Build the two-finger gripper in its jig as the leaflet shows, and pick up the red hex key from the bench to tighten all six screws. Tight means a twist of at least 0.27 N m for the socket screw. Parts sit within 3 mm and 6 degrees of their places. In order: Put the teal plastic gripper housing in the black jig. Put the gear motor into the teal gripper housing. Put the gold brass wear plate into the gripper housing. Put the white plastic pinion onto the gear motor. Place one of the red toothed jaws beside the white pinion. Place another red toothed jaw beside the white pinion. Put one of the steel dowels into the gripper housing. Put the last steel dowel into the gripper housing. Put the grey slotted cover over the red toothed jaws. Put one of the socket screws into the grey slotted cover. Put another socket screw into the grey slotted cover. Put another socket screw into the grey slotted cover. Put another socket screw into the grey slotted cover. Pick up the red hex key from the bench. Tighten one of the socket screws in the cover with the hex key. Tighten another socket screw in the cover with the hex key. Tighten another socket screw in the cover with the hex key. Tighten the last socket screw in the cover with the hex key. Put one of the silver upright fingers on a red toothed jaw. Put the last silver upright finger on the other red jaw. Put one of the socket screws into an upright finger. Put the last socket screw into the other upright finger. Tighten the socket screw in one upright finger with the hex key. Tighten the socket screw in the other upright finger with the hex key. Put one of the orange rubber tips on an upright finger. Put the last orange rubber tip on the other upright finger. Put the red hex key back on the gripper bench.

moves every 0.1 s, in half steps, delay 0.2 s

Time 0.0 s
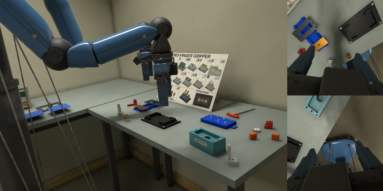C517 R513563445500600500480500402094e434514432 L499563547500600500480500402094e424528532

hold
B501499503
B504496509
R500500500 B507492519
B511489528
B515485537
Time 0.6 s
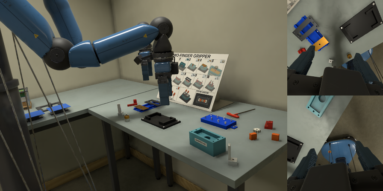C517 R515563447500600500482500402094e437514432 L498563549500600500483500402094e424528532

B518482545
B521479553
B524477560
B527474566
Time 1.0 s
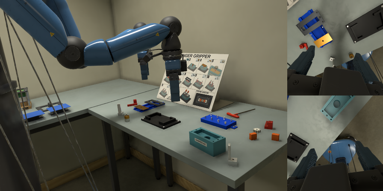C517 R523563456500600500494500400094e445514431 L495563554500600500494500400094e423528530

B529473570
B531472574
B532471577
B532470579
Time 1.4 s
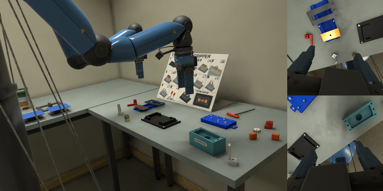C517 R535563474500600500515500401094e463514433 L487563564500600500515500401094e422528526

B532470579
B532470579
B531471577
B530472574
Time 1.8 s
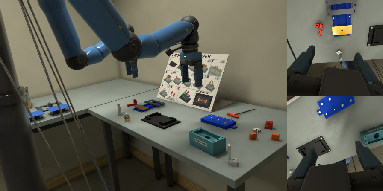C517 R544563497500600500538500408094e484514441 L476563574500600500538500408094e421528520

B529473570
B527474565
B524477559
B520480552
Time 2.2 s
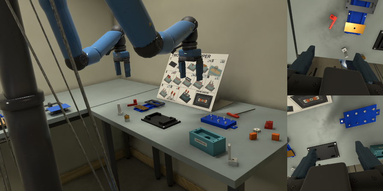C517 R547563520500600500558500419094e502514452 L463563580500600500558500419094e422528515

B517483544
B514486536
B511489527
B507492518
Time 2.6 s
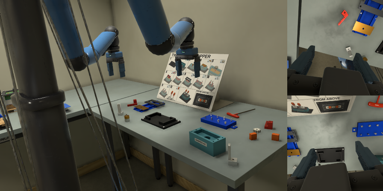C517 R546563537500600500571500429094e514514465 L454563582500600500571500429094e424528512

B503496509
hold
hold
hold
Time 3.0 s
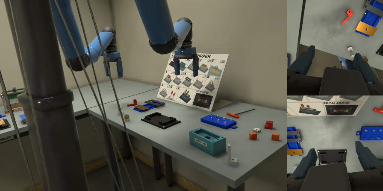C517 R546563541500600500573500432094e516514467 L452563582500600500573500432094e424528511

hold
hold
R499502493500496500500 L505502493502504499500
R493504482500490500500 L507506484502510499500
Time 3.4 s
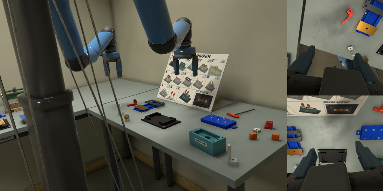C517 R545563541500600500573500432094e515514467 L451563582500600500573500432094e424528511

R485506473500484500500 L508508472502518496500
R481508464500480500500 L510510465502524493500
R477510454500476500500 L514514457504528492500
R476512447500472500500 L517518452505532493500
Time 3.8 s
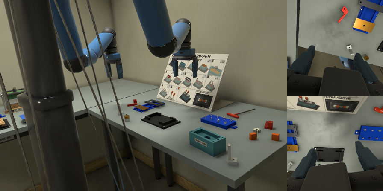C517 R542564535500600500580500440094e513518462 L453565577503600501564499423094e423529505

R475512445500470500500 L517520449505534493500
R475512445500470500500 L517520449504534492500
R475514445500470500500 L517518449504534492500
R476514447498470501500 L516518450504532492500
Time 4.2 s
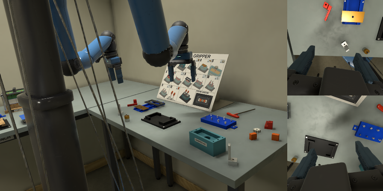C517 R537567523500600500592500460094e508524450 L457569566509600503542499409094e418530494

R477512454498474501500 L515516456504530492500
R481510461500478500500 L513514463502526493500
R486508470500484500500 L511512473502518496500
R492504481500490500500 L507508481502512496500
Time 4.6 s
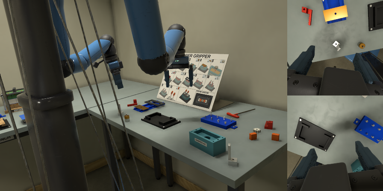C517 R532570513500600500598500479094e504527439 L461573556515599503520500402094e414530486

R495502491500494500500 L504504489500506497500
hold
R500500500 L500500500
hold
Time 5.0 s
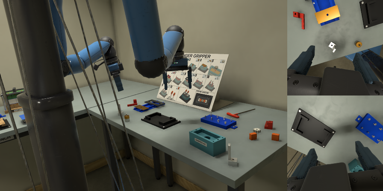C517 R531570510500600500599500485094e503528437 L462574553517598503514500401094e412529483

R502500499
R504502489500496500500 L501502494500504497500
R505504475500492500500 L503506487500510497500
R510506455500486500500 L506510482499514496500
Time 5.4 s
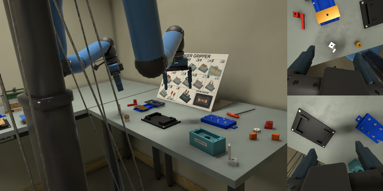C517 R531571510500600500599500485094e503528437 L462574553518598502514500401094e412529484

R514508442500482500500 L509512474498520491500
R518508428500478500500 L509514467498526488500
R519510419499474498500 L509516461498528488500
R518512415499472498500 L511518460500528487500
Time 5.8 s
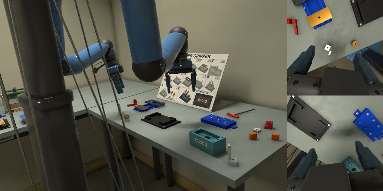C517 R533572499500600500600500497094e501529429 L463577549523597499501499400094e411529481

R519512414500472500500 L511520460498530486500
R521512415500474500500 L511518463497530487500
R519514417499474498500 L511518463498528488500
R520516418499474498500 L510516465498526488500
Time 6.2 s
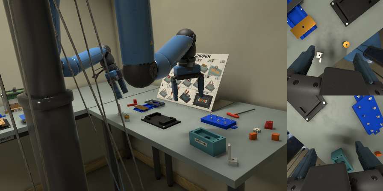C517 R538575478500600501598500521094e492530414 L466581539532594490475499403094e407528475

R522518420497474500500 L507512471498522491500
R520524421497474500500 L506508479499516493500
R518530425499478498500 L504506486499512496500
R516534435499482498500 L502504493
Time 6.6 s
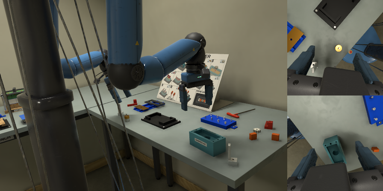C517 R542579462499600500593501538094e485529408 L468584533536592484460500408094e406527473

R513534447499486498500
R511528463499490498500
R507522474500494500500
R504512486
